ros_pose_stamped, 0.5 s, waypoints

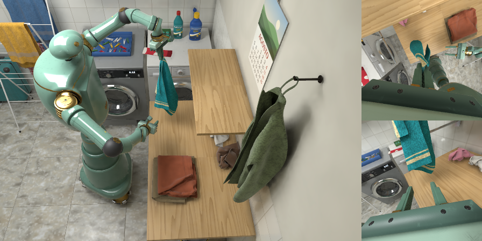R 432 -84 1066, 33 82 -47, 93 -38 0, 44. L 497 120 1407, 14 -10 -99, -58 -82 1, 3. Base. Camera 500 -1130 2450, 6 60 -80, 100 -6 3
right_pose: {position: {x: 0.4325, y: -0.0842, z: 1.0665}, orientation: {x: -0.711, y: -0.479, z: -0.427, w: 0.288}}
right_gripper: {position: 0.0440}
left_pose: {position: {x: 0.4968, y: 0.1201, z: 1.4073}, orientation: {x: 0.950, y: -0.300, z: 0.081, w: 0.029}}
left_gripper: {position: 0.0027}
base: {forward: 0.0000, left: 0.0000, turn_left: 0.000}

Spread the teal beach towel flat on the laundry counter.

right_pose: {position: {x: 0.4517, y: -0.0795, z: 1.0679}, orientation: {x: -0.686, y: -0.520, z: -0.407, w: 0.306}}
right_gripper: {position: 0.0465}
left_pose: {position: {x: 0.4969, y: 0.1199, z: 1.4074}, orientation: {x: 0.911, y: -0.402, z: 0.081, w: 0.038}}
left_gripper: {position: 0.0000}
